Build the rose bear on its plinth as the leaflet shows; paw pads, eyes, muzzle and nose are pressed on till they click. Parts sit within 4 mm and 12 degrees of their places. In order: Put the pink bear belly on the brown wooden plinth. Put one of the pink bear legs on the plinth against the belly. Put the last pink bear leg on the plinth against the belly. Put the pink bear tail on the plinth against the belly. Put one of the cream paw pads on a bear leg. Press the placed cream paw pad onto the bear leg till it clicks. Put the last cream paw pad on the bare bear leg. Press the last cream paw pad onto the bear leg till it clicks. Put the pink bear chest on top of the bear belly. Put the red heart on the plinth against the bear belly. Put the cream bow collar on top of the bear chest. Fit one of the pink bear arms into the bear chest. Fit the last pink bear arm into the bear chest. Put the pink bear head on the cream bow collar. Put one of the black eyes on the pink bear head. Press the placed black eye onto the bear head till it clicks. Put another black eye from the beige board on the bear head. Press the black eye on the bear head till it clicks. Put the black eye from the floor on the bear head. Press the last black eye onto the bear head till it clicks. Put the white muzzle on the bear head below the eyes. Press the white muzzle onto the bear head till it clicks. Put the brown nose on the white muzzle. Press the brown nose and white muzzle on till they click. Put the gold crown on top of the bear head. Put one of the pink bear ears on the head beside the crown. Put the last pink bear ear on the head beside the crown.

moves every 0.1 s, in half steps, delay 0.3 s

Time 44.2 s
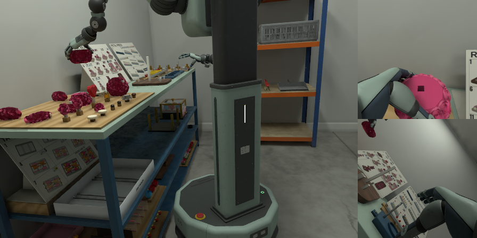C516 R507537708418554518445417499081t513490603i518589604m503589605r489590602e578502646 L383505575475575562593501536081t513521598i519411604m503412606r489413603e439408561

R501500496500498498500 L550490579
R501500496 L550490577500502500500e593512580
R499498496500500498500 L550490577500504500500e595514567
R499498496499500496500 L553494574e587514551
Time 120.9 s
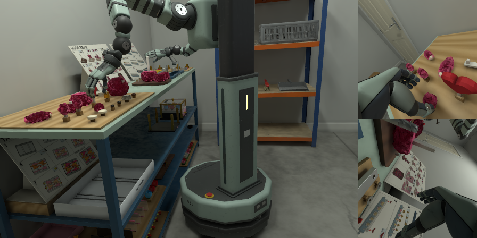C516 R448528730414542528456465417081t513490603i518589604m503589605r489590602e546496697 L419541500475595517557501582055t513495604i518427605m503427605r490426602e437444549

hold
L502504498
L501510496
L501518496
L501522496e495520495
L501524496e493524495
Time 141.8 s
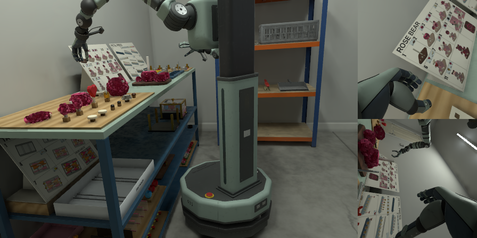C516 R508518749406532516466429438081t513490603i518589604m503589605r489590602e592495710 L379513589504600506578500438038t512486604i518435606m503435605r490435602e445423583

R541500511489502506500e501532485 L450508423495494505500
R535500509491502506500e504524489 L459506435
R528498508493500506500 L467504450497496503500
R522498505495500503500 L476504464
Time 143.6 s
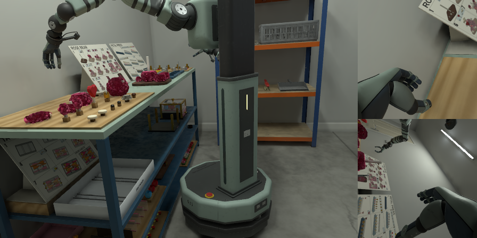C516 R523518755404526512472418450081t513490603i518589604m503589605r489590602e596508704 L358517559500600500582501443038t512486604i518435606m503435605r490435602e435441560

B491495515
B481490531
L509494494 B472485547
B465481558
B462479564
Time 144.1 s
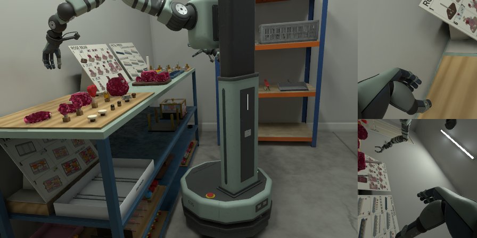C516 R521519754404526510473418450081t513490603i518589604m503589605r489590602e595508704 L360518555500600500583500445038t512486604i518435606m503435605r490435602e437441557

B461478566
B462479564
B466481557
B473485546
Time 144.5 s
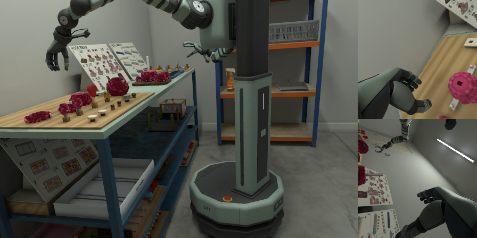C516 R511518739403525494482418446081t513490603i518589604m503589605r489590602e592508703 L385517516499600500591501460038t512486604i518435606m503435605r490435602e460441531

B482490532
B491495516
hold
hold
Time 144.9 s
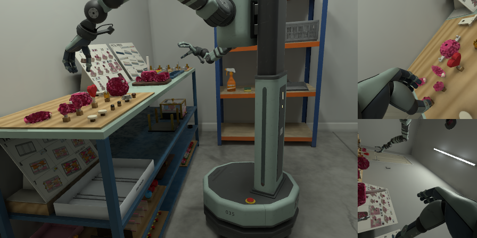C516 R502518722406525477492418443081t513490603i518589604m503589605r489590602e587508701 L418517481499600500597501476038t512486604i518435606m503435605r490435602e488441509

R502500500
hold
hold
hold
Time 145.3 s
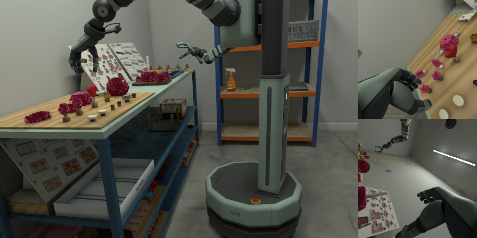C516 R500518720407526474493418443081t513490603i518589604m503589605r489590602e586508701 L422518477500600500598500479038t512486604i518435606m503435605r490435602e493441507

hold
hold
hold
hold
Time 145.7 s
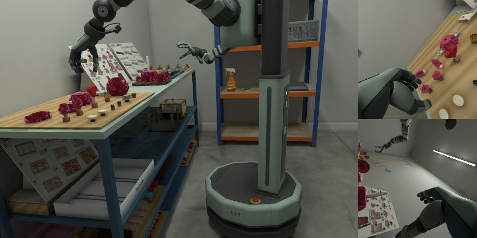C516 R500518720407526475493418443081t513490603i518589604m503589605r489590602e587508701 L423517476499600500598501479038t512486604i518435606m503435605r490435602e493441506

Lt500502500i500498500m500499500
Lt500508501i500491501m500494500r500507497
Lt500516501i501482501m501486501r501520487
Lt500520499i502482499m502480500r502531467
Lt501517498i502485497m502481499r502523461
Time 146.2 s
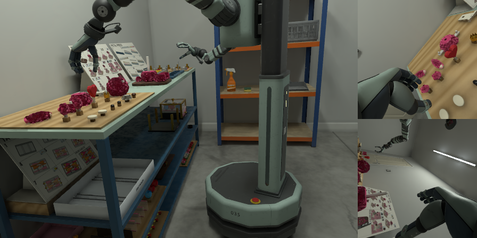C516 R500518720407526474493418443081t513490603i518589604m503589605r489590602e587508701 L423517476500600500598500479040t512487604i518434606m503435605r490435602e493441506

Lm501488499r501512470
hold
Lr500501494
Lt500496501i500498499m500501500r500499496
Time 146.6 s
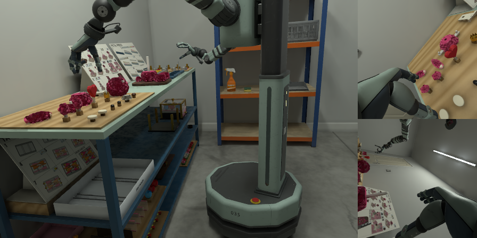C516 R500518720407526475493418443081t513490603i518589604m503589605r489590602e587508701 L422517476500600500598500479080t513508604i520416606m505414606r491466567e493441506

R502502500 L503504497t500492501i500502500m500504500r500499497
R502504498498498500500 L504512491t500489501i500505500m500508500
R499508496 L503522485t499488500i500507499m500510500
R499510496498496498500 L504530481t499489500i500505499m500511500
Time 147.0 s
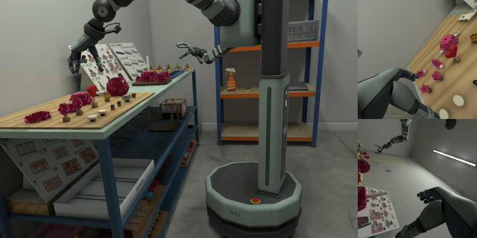C516 R500518720407526475493418443081t513490603i518589604m503589605r489590602e587508701 L422518476499600500598500479081t513508604i520416606m505411605r491466556e493441506

R497514495496494499500 L505542474t500496500i500503498m500511500
R494520493496494499500 L505554466t500496500i500504499m500505500
R492524492496494499500 L506564464i500502499m500505500
R494524491496494499500 L506568464i500504500
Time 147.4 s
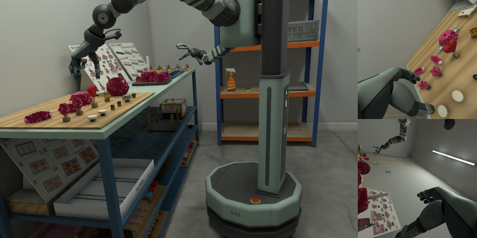C516 R500521719408526472494417445081t513490603i518589604m503589605r489590602e585509700 L423523473500600500598500479058t512495604i519425606m505423605r491466556e493445504

R496520493496494499500 L504562472t500496500i501500500
R497514495496494499500 L503552487t500501500i500501500
R499510496496496499500 L502538498t500501500i500501500
R500506498498498500500 L502526502t500501500
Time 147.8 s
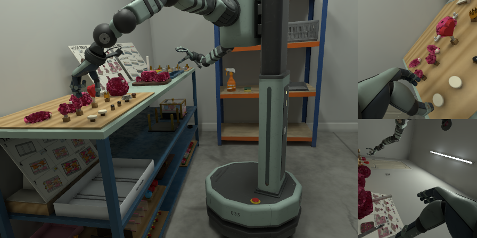C516 R498526717409525466496415447081t513490603i518589604m503589605r489590602e580512696 L424538465500600500598500479051t513492604i519428605m505429605r491466556e494460496

R502504500500498500500 L502518502
R502502498 L504514499500498500500
L504506499
L502500502
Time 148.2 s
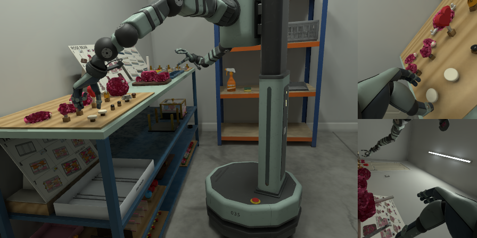C516 R497528716410525463497414449081t513490603i518589604m503589605r489590602e576513694 L423547464500600500598500479051t513492604i520429605m505430605r491466556e495468493

hold
R504498499498500500500
hold
R504498499500500500500
L505502503
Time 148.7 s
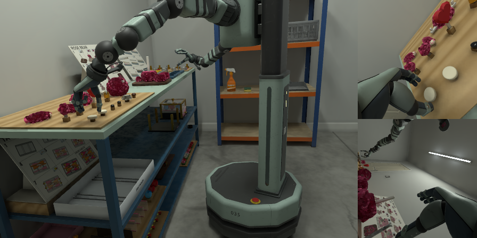C516 R497529716411525463497414449081t513490603i518589604m503589605r489590602e576512694 L423548464500600500598500480050t513492604i520429605m505430605r491466556e496470493

L507508505
L507512503
L504514501
L504514501
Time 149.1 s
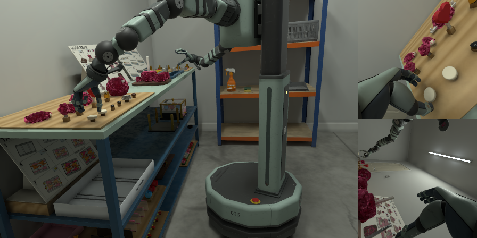C516 R497529716411525462497414450081t513490603i518589604m503589605r489590602e576513694 L423549464500600500598500480050t513492604i520429605m505430605r491466556e496470493

L504514501
L502510502
L504506499
L504502499
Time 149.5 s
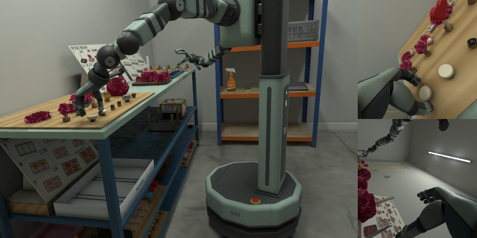C516 R497529716411525462497414450081t513490603i518589604m503589605r489590602e576513694 L424552464500600500598500480050t513492604i520429605m505430605r491466556e496472493

hold
hold
Lt500498500i500502500m500503500
Lt500495500i500505500m500505500
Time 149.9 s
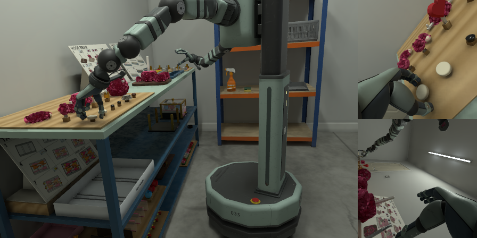C516 R497529716411525462497414450081t513490603i518589604m503589605r489590602e576513694 L424555464500600500598500480050t513492604i520429605m505430605r491466556e497473492

Lm500505500
Lt500495500i500505500m500505500
Lt500496500i500505500m500505500
Lt500496500i500505500m500505500
Lt500496500i500505500m500505500
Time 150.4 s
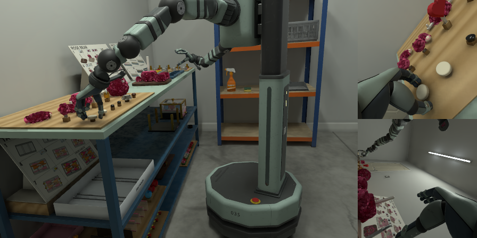C516 R497529716411525462497414450081t513490603i518589604m503589605r489590602e576513694 L424555464500600500598500480043t513489605i520433605m505434605r491466556e497473492

Lt500496500i500505500m500505500
Lt500496500i500505500m500505500
Lt500496500i500505500m500505500
Lt500499500i500501500m500501500
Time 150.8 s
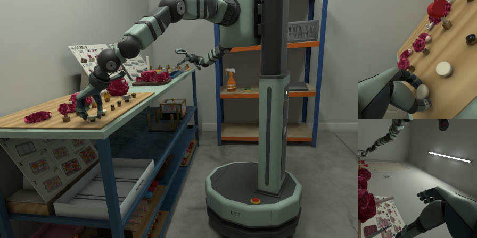C516 R497529716411525462497414450081t513490603i518589604m503589605r489590602e576513694 L424555464500600500598500480033t513484605i520439605m505439605r491466556e497473492

Lt501488497i499506498m500506497r500500498
Lt502477493i499510497m500510495
Lt503471490i499514496m500513494r500500497
Lt502473491
Lt502473491i498514496m499514495r500500498
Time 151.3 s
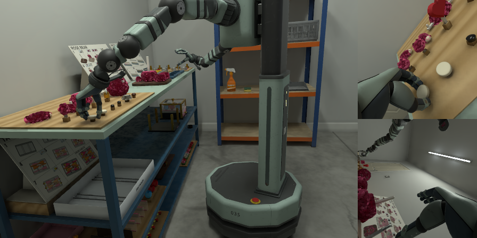C516 R497529716411525462497414450081t513490603i518589604m503589605r489590602e576513694 L424555464500600500598500480027t513482605i520442606m505443606r491466555e497473492

Lr500500498
Lt502473490r500500498
hold
Lr500500498
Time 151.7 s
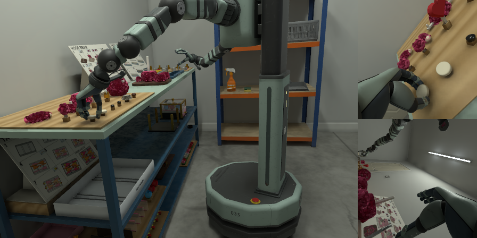C516 R497529716411525462497414450081t513490603i518589604m503589605r489590602e576513694 L424555464500600500598500480024t513480604i521443605m505443605r491466552e497473492

hold
Le503492495
Re497500497 Li498514495m501514494r500499498e510490492
hold
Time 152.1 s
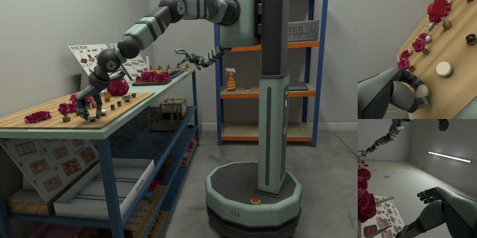C516 R497529716411525462497414450081t513490603i518589604m503589605r489590602e576513694 L424555464500600500598500480024t513480604i520443605m504444605r491466550e497473492

Le508492492
Le508494492
L502494502r500499499e508494492
Re493498497 L502488502
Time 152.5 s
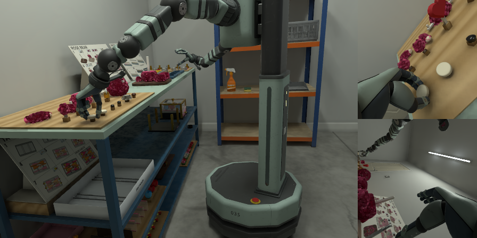C516 R497529716411525462497414450081t513490603i518589604m503589605r489590602e576513694 L424555464500600500598500480024t513480604i520444605m505444605r491465548e498472491

R504498499 L503480503
L504470501
L504450501
L504434501
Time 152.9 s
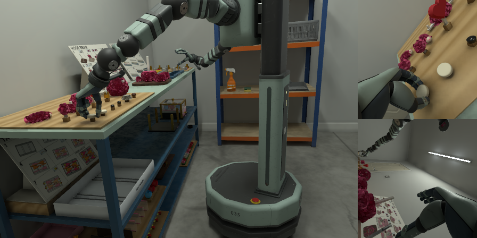C516 R497529716411525462497414450081t513490603i518589604m503589605r489590602e575512694 L424553464500600500598500480024t513480604i520444605m505444605r491464547e499471490

L506424507498502502500
L505420515
L510434537497504505500
L515456560494508510500
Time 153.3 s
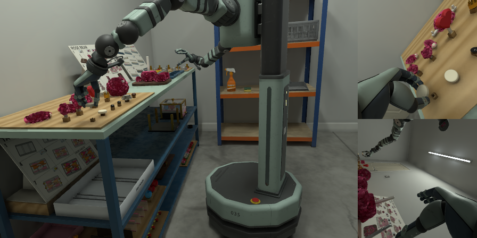C516 R497529716411525462497414450081t513490603i518589604m503589605r489590602e575512694 L424542464499600500598501479024t513480604i520444605m505444605r491464547e498463492

L519472578492510512500e488426556
L522484589492512512500
L523490593490512512500
L523490593491512514500
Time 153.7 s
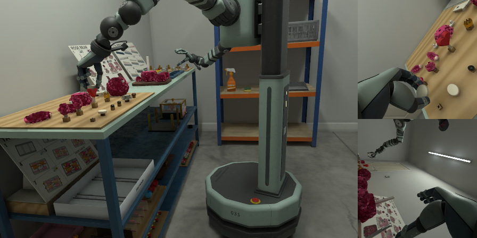C516 R497529716411525463497414450081t513490603i518589604m503589605r489590602e575512694 L426530474493600496597505475024t513480604i520444605m505444605r491464547e497446498

L524490591491512514500
L524490591491514514500
L523490593493514514500t504473490
L523490593493512514500
